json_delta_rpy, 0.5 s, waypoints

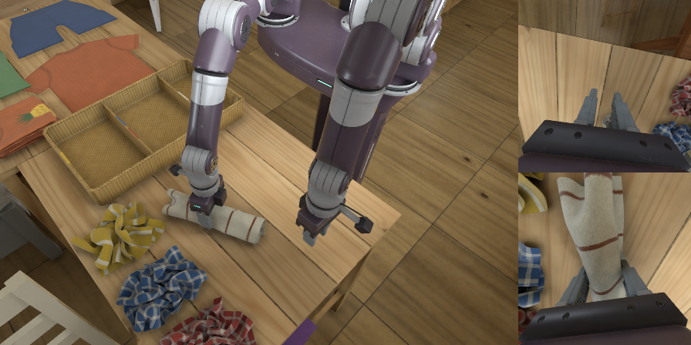R 507 28 33, 0 0 -100, -89 -45 0, 56. L 400 279 121, 0 0 -100, 100 0 0, 28. Base. Camera 742 462 831, -42 -44 -79, -72 69 -1

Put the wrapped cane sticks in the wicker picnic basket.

{"right": {"position": {"x": -9.9, "y": -10.5, "z": 46.4}, "rotation": {"roll": -0.1, "pitch": 0.1, "yaw": -1.0}, "grip": 0.52}, "left": {"position": {"x": -0.3, "y": 0.0, "z": 0.1}}, "base": {"forward": 0.2, "left": 0.0, "turn_left": 0.0}}
